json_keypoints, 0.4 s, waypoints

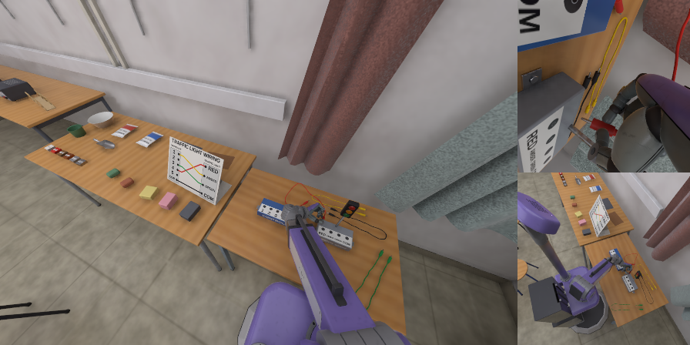R 536 44 96, -3 -94 -33, 97 6 -25, 0, tips 18 36 104, 19 58 104, 7 32 70, -8 29 64, -17 30 57. Base. Head 23 49. Camera 28 202 926, 61 26 -75, 39 -92 0
{"arm": {"points": [539.7, 157.8, 135.3, 526.6, 43.9, 98.5, 545.9, 45.1, 93.4], "thumb": [18.2, 36.1, 103.9], "index": [18.8, 58.2, 104.0], "middle": [7.0, 32.5, 70.0], "ring": [-7.6, 28.7, 63.8], "little": [-17.3, 30.5, 56.9]}, "base": [0.0, 0.0, 0.000], "head": [0.401, 0.849]}

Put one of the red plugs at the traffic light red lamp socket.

{"arm": {"points": [517.7, 140.5, 135.3, 502.8, 28.0, 95.0, 522.8, 27.0, 95.4], "thumb": [18.2, 40.4, 100.9], "index": [19.9, 51.2, 100.0], "middle": [6.9, 32.5, 70.7], "ring": [-7.9, 29.2, 63.4], "little": [-16.5, 30.6, 57.2]}, "base": [0.0, -0.1, 0.000], "head": [0.399, 0.849]}
